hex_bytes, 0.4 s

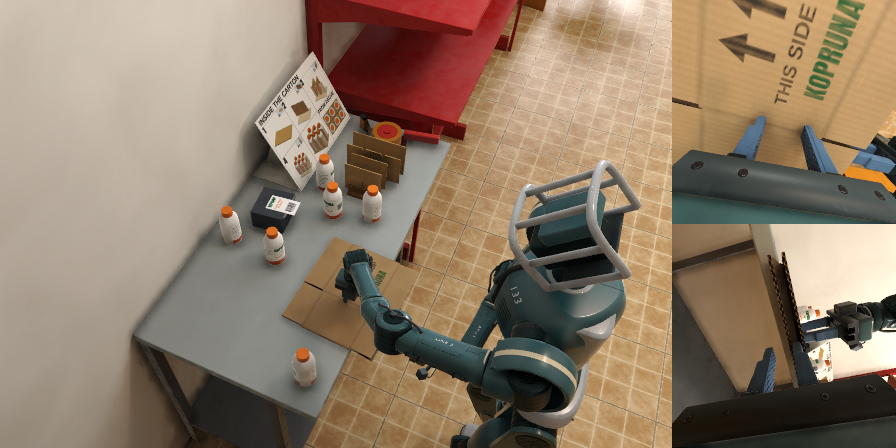R 143 1592 866, -88 -1 48, 1 -100 0, 25. L 40 1548 951, 0 100 0, 91 0 -42, 50. Base. Camera 2432, -1 78 63, 100 1 0

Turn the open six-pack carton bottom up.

8007E2802800800800C828008008008008008008D6800800800
